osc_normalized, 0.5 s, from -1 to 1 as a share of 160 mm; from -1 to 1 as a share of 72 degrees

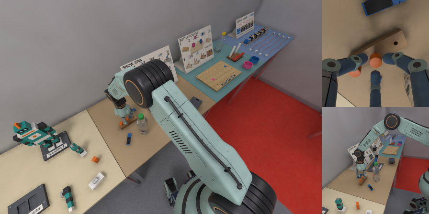R 501 277 66, -1 0 -100, -62 -79 0, 30, tips 0 -23 147, 20 11 147, -19 11 147. Base. Camera 42 188 780, 55 -18 -82, -30 -95 0

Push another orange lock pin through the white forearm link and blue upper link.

[0.000, 0.001, -0.043, 0.000, 0.000, 0.000, 0.95, 0.000, 0.038, 0.000, -0.042, -0.024, -0.007, 0.045, -0.024, -0.007, 0.000, 0.000, 0.000]
